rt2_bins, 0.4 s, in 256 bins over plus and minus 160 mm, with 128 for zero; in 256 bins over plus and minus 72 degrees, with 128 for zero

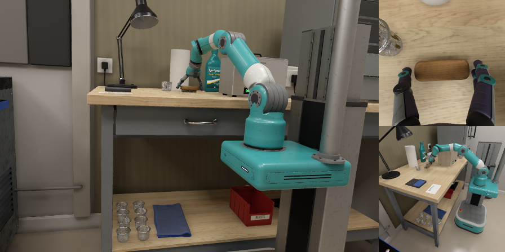R 169 -605 929, 1 -56 -83, -100 -1 0, 106, tips 0 -64 122, 10 63 123, -10 62 123. Camera 546 859 976, -25 -95 -16, -97 25 5

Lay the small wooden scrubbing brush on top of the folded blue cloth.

0 128 128 128 128 128 128 14 128 133 129 128 123 128 128 123 128
